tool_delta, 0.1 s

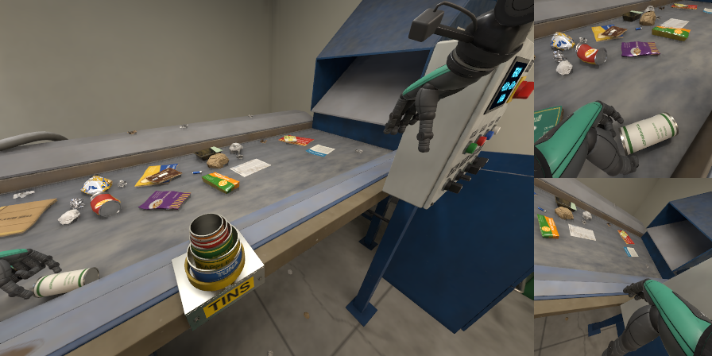R 292 115 376, 0 100 0, 6 0 100, 96, tips 15 -12 123, 21 106 124, 4 106 125, -13 107 122, -28 104 102. L -587 458 275, 53 84 -10, 21 -24 -95, 42, tips 15 -8 124, 15 -87 126, 6 -44 73, -10 -40 65, -22 -39 59. Base. Camera 504, 0 49 87, 100 1 0

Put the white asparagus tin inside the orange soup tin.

R500500500 L494497512500500500496t500499500i500501500m500500500r500500500l501500500 B500500500
